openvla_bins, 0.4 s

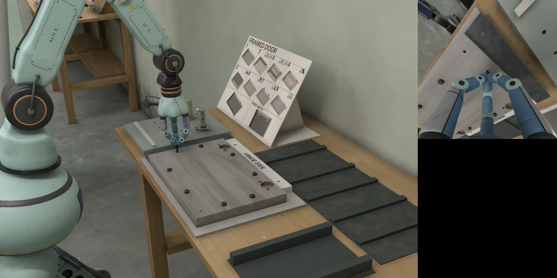R -99 5 1556, 6 91 41, 79 -30 54, 0, tips 0 -6 147, 6 4 147, -7 4 147. Base. Camera 699, -5 -91 -41

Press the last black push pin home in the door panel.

128 133 131 128 128 128 0 128 128 128 128 128 128 128 128 128 128 128 128
